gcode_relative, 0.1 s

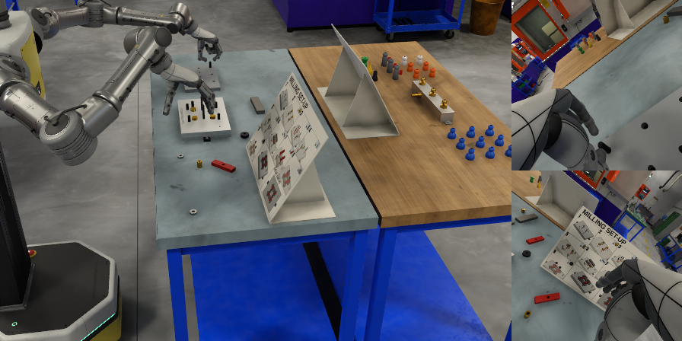R 580 -300 261, 0 0 -100, 100 0 0, 104, tips 9 -10 133, 25 112 135, 7 113 135, -11 113 131. L 723 556 46, 5 0 -100, -100 0 -5, 11, tips 17 -32 122, 18 -70 124, 6 -47 80, -11 -44 71. Base. Camera 514 -1835 1035, 14 83 -54, 99 -17 0

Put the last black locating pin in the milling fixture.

T2 G91 G1 X0.5 Y0.7 Z-4.1 A0.0 B0.0 C0.0 S11.1
